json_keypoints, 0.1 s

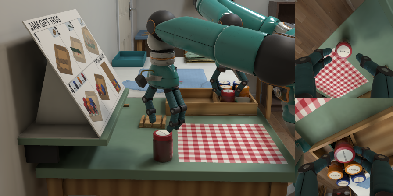R 311 -106 77, -5 -18 -98, 93 -38 2, 39, tips 0 -28 144, 12 29 146, -12 28 146. L 528 257 104, 0 0 -100, 70 -71 0, 57, tips 0 37 145, 12 -36 147, -12 -37 146. Base. Camera 508 1115 427, 6 -95 -29, -100 -6 -1
{"right": {"points": [317.4, -84.4, 194.4, 283.5, -94.9, 76.1, 338.2, -117.2, 77.1], "thumb": [0.0, -27.8, 144.3], "index": [11.5, 28.9, 146.1], "middle": [-11.5, 27.8, 145.9]}, "left": {"points": [528.0, 256.5, 223.9, 554.8, 229.7, 103.8, 500.9, 284.4, 104.1], "thumb": [0.0, 37.4, 144.9], "index": [11.5, -36.5, 146.5], "middle": [-11.5, -36.5, 146.1]}, "base": [0.0, 0.0, 0.000]}

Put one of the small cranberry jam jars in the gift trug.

{"right": {"points": [317.5, -84.5, 193.4, 290.4, -97.7, 75.2, 331.3, -114.4, 76.0], "thumb": [0.0, -16.8, 141.3], "index": [11.5, 19.9, 144.1], "middle": [-11.5, 18.8, 143.9]}, "left": {"points": [524.4, 256.5, 209.9, 551.4, 229.4, 89.8, 497.1, 284.6, 90.1], "thumb": [0.0, 37.7, 145.0], "middle": [-11.5, -36.6, 146.2]}, "base": [-0.2, 0.0, 0.000]}
